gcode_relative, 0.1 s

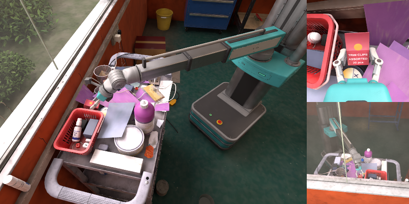R 1053 -289 834, 64 -28 -71, -58 -79 -21, 45. Camera 1161 299 1505, -41 -48 -77, -78 62 2

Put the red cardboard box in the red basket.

G91 G1 X-1.3 Y-0.2 Z2.4 A-0.4 B-0.7 C-0.1 S35.2
